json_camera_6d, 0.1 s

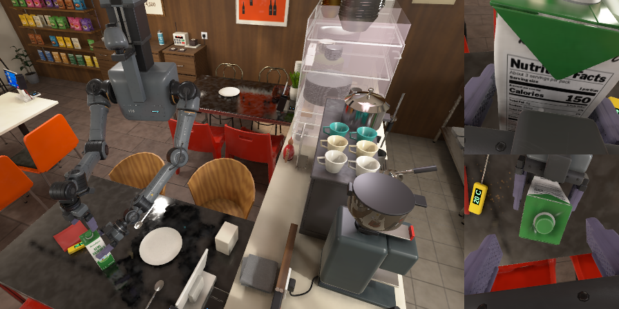R -628 297 1112, 2 77 63, 94 20 -28, 94. L -631 435 1205, -68 65 -35, -71 -44 56, 94. Base. Camera 1212, -3 -77 -63
{"right": {"position": [-0.628, 0.297, 1.112], "rotation": [0.347, -0.599, 0.722, 0.938, 0.203, -0.283], "gripper": 0.094}, "left": {"position": [-0.631, 0.435, 1.205], "rotation": [-0.203, -0.627, -0.752, -0.708, -0.437, 0.555], "gripper": 0.094}, "base": [0.000, 0.000, 0.000]}

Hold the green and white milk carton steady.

{"right": {"position": [-0.629, 0.297, 1.112], "rotation": [0.347, -0.599, 0.722, 0.938, 0.203, -0.283], "gripper": 0.094}, "left": {"position": [-0.632, 0.434, 1.205], "rotation": [-0.203, -0.626, -0.753, -0.708, -0.437, 0.555], "gripper": 0.091}, "base": [0.000, 0.000, 0.000]}
